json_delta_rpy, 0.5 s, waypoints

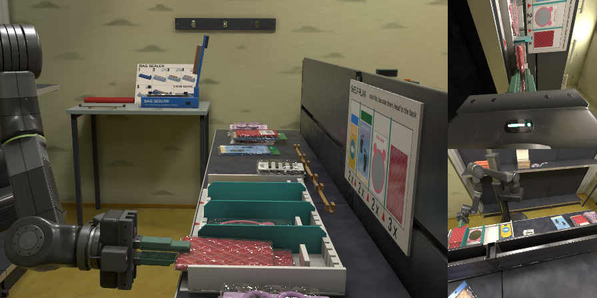R -207 -724 26, 39 -92 -5, 2 -5 100, 8. Base. Camera -819 -1061 342, 89 39 -22, 40 -92 0

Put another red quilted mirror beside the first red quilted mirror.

{"arm": {"position": {"x": 0.2, "y": -1.0, "z": -4.7}, "rotation": {"roll": -0.1, "pitch": -0.1, "yaw": 0.0}, "grip": 0.06}, "base": {"forward": 0.1, "left": -0.1, "turn_left": 0.0}}
